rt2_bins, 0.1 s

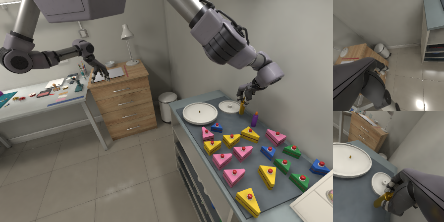R 335 -543 110, 0 0 -100, 76 65 0, 18, tips 15 30 124, 22 64 125, 5 63 126, -11 40 61, -27 38 55. L 167 305 212, -33 4 -94, -94 5 34, 96, tips 15 12 123, 26 -105 124, 5 -106 125, -16 -106 122, -40 -102 103. Base. Camera -447 -565 604, 68 44 -58, 47 -88 -11

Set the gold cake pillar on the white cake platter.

0 124 141 130 128 128 151 246 128 129 128 128 128 128 128 127 128 128 128 128 128 129 128 128 128 128 128 128 128 0 128 128 128 128 128 128 128 128 128 128 128 128 128 128 128 128 128 128
